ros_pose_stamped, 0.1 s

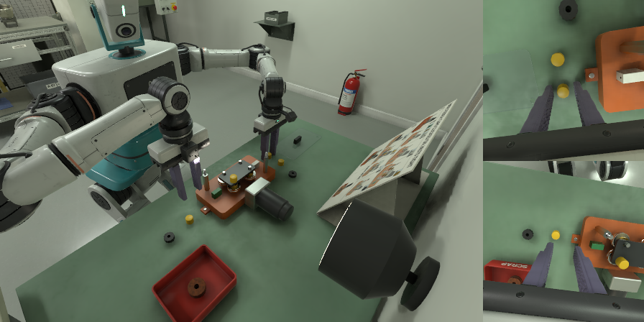R 372 -177 118, 1 1 -100, 29 96 1, 38. L 458 173 16, 0 0 -100, -29 -96 0, 38. Base. Camera 692 -508 575, -35 69 -64, 89 45 -1
right_pose: {position: {x: 0.3722, y: -0.1771, z: 0.1180}, orientation: {x: 0.146, y: 0.989, z: 0.004, w: 0.003}}
right_gripper: {position: 0.0379}
left_pose: {position: {x: 0.4584, y: 0.1733, z: 0.0161}, orientation: {x: -0.989, y: 0.145, z: -0.002, w: 0.000}}
left_gripper: {position: 0.0383}
base: {forward: 0.0000, left: 0.0000, turn_left: 0.000}

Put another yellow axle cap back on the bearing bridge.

right_pose: {position: {x: 0.3650, y: -0.1908, z: 0.0866}, orientation: {x: 0.146, y: 0.989, z: 0.001, w: 0.001}}
left_pose: {position: {x: 0.4585, y: 0.1734, z: 0.0161}, orientation: {x: -0.989, y: 0.145, z: -0.002, w: 0.001}}
